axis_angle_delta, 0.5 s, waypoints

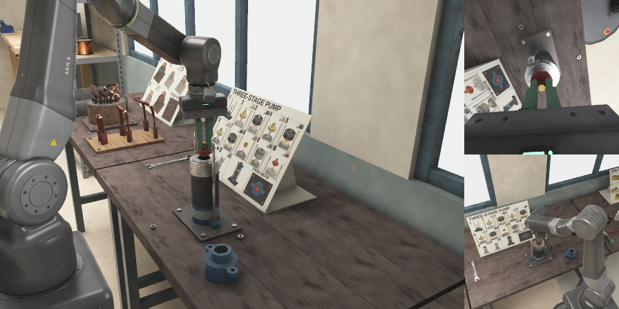R 494 154 228, 0 0 -100, -98 20 0, 13. Base. Camera 32 -769 606, 47 80 -37, 86 -51 0

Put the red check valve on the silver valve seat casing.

position: -0.1 0.0 -0.7; gripper: 0.0
base: 0.0 0.1 0.1
